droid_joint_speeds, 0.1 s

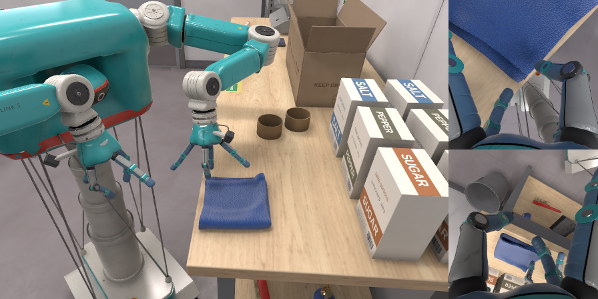R joints 89 38 -78 122 75 -80 -11, 367 -42 1012, 25 12 -96, -44 90 0, 38, tips 0 -25 123, 92 0 112, 0 26 123, -96 0 108. L joints 62 59 -66 128 -116 78 36, 401 180 952, 26 -14 -95, 66 -69 29, 44, tips 0 29 123, 96 0 109, 0 -29 123, -93 0 111. Torso joints 490. Camera 890 -197 1482, -60 53 -60, 66 75 0

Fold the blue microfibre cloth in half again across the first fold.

[0.00, 0.00, 0.00, 0.00, 0.00, 0.00, 0.00, 0.70, 0.000, 0.000, 0.000, 0.000, 0.000, 0.000, 0.000, 0.000, 0.000, 0.000, 0.000, 0.000, 0.02, 0.01, -0.02, 0.00, 0.01, -0.01, 0.01, 0.65, 0.000, 0.000, 0.000, 0.000, 0.000, 0.000, 0.000, 0.000, 0.000, 0.000, 0.000, 0.000, -0.001]
